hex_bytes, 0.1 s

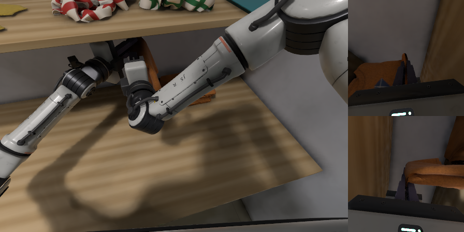R -129 257 442, -28 3 96, 1 100 -3, 6. L -150 262 551, 39 1 92, -1 -100 2, 7. Base. Head -3 52. Camera 1295, 0 78 62, 100 0 0

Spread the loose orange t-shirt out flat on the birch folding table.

7DE7F78017F6801803F4A81B7F97E981F8057FDF3F800800800800800
